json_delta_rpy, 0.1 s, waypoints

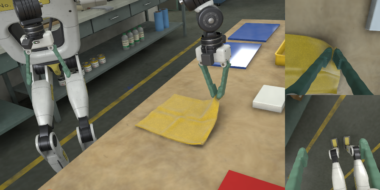R 427 71 964, 0 0 -100, 0 -100 0, 124. L 647 621 883, 7 6 -100, 78 62 10, 3. Camera 1434 287 1349, -88 10 -47, 18 98 -13

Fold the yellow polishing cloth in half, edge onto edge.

{"right": {"position": {"x": 0.5, "y": 0.0, "z": -0.8}}, "left": {"position": {"x": -29.7, "y": -19.4, "z": 27.5}, "rotation": {"roll": 0.8, "pitch": -1.3, "yaw": 0.0}, "grip": 0.00}}
